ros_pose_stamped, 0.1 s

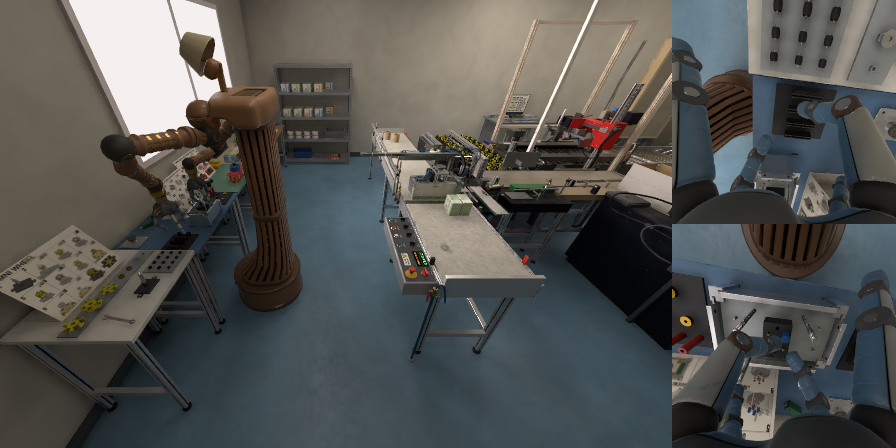R 385 11 170, 0 0 -100, 59 81 0, 16, tips 0 -18 178, 131 0 170, 0 18 178, -118 0 176. L 387 388 198, 0 0 -100, 61 79 0, 59, tips 0 40 179, 140 0 163, 0 -39 179, -145 0 159. Base. Camera -602 1650 1101, -1 -82 -58, -100 1 0
right_pose: {position: {x: 0.3846, y: 0.0110, z: 0.1697}, orientation: {x: 0.308, y: 0.951, z: -0.001, w: 0.002}}
right_gripper: {position: 0.0161}
right_thumb: {thumb_x: 0.0000, thumb_y: -0.0179, thumb_z: 0.1780}
right_index: {index_x: 0.1305, index_y: -0.0001, index_z: 0.1700}
right_middle: {middle_x: 0.0002, middle_y: 0.0178, middle_z: 0.1780}
right_ring: {ring_x: -0.1180, ring_y: -0.0001, ring_z: 0.1762}
left_pose: {position: {x: 0.3874, y: 0.3881, z: 0.1979}, orientation: {x: -0.325, y: -0.946, z: 0.001, w: 0.001}}
left_gripper: {position: 0.0592}
left_thumb: {thumb_x: 0.0000, thumb_y: 0.0397, thumb_z: 0.1789}
left_index: {index_x: 0.1400, index_y: 0.0000, index_z: 0.1628}
left_middle: {middle_x: 0.0002, middle_y: -0.0392, middle_z: 0.1792}
left_ring: {ring_x: -0.1449, ring_y: 0.0000, ring_z: 0.1586}
base: {forward: 0.0000, left: 0.0000, turn_left: 0.000}

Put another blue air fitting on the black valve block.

right_pose: {position: {x: 0.3885, y: -0.0134, z: 0.1992}, orientation: {x: 0.258, y: 0.966, z: 0.002, w: 0.001}}
right_gripper: {position: 0.0217}
right_thumb: {thumb_x: 0.0000, thumb_y: -0.0200, thumb_z: 0.1783}
right_index: {index_x: 0.1383, index_y: -0.0001, index_z: 0.1649}
right_middle: {middle_x: 0.0002, middle_y: 0.0203, middle_z: 0.1784}
right_ring: {ring_x: -0.1350, ring_y: -0.0001, ring_z: 0.1662}
left_pose: {position: {x: 0.3874, y: 0.3882, z: 0.1978}, orientation: {x: -0.325, y: -0.946, z: 0.001, w: 0.001}}
left_gripper: {position: 0.0588}
left_thumb: {thumb_x: 0.0000, thumb_y: 0.0394, thumb_z: 0.1786}
left_index: {index_x: 0.1456, index_y: 0.0000, index_z: 0.1571}
left_middle: {middle_x: 0.0002, middle_y: -0.0391, middle_z: 0.1792}
left_ring: {ring_x: -0.1457, ring_y: 0.0000, ring_z: 0.1581}
